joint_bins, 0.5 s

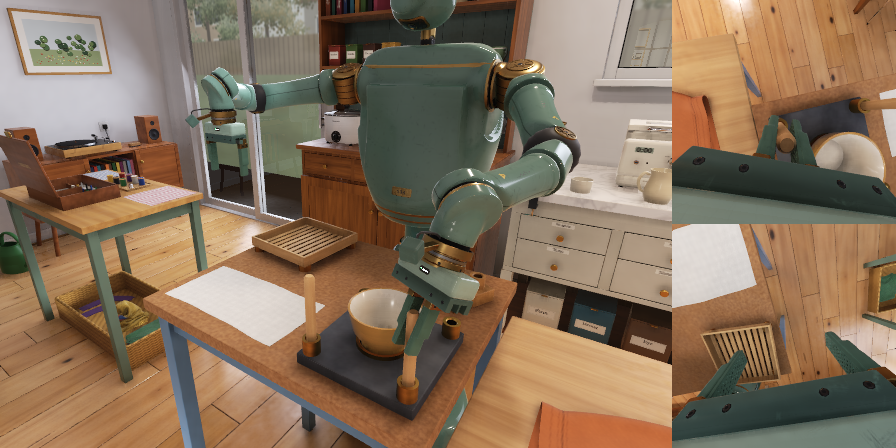R joints 69 69 -59 107 127 -124 79, 422 -383 1089, 0 0 -100, 0 -100 0, 110. L joints 70 29 -62 49 90 -75 11, 672 285 977, 37 -17 -91, -41 -91 0, 17. Torso joints 414. Base. Camera 1102 480 1334, -75 -55 -36, -59 81 -1

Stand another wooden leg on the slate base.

128 128 128 128 128 128 128 255 128 126 128 125 127 129 126 84 128 128 128 128
